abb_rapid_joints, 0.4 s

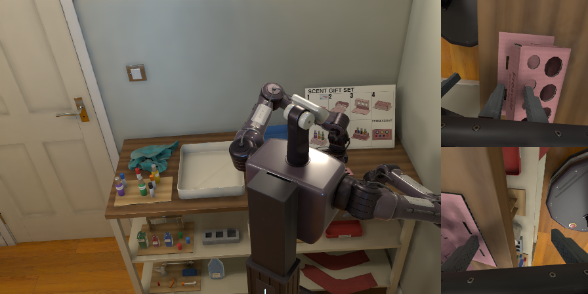R joints 60 52 -84 114 -54 -5 12, 387 -57 -3, 0 53 -85, -76 -55 -35, 110. L joints 105 14 -111 98 -70 12 119, 441 17 78, -1 -1 -100, 81 58 -2, 29. Torso joints 681. Base. Camera -945 -507 1440, 60 50 -63, 58 -81 -9
T_ROB_R: MoveAbsJ [60.5,52.4,-83.7,114.1,-53.7,-4.6,11.6], vmax, fine, tool0;
T_ROB_R: g_MoveTo 110.0;
T_ROB_L: MoveAbsJ [104.7,14.3,-111.3,98.4,-70.0,12.3,119.0], vmax, fine, tool0;
T_ROB_L: g_MoveTo 29.2;
Set_torso [680.6];
Set_base [0.0,0.0,0.0];

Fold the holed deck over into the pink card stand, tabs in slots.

T_ROB_R: MoveAbsJ [60.9,50.3,-84.4,111.6,-56.1,-4.5,13.3], vmax, fine, tool0;
T_ROB_R: g_MoveTo 109.8;
T_ROB_L: MoveAbsJ [103.5,13.9,-111.6,98.4,-69.1,11.1,119.6], vmax, fine, tool0;
T_ROB_L: g_MoveTo 29.1;
Set_torso [679.8];
Set_base [-0.1,-0.1,0.0];
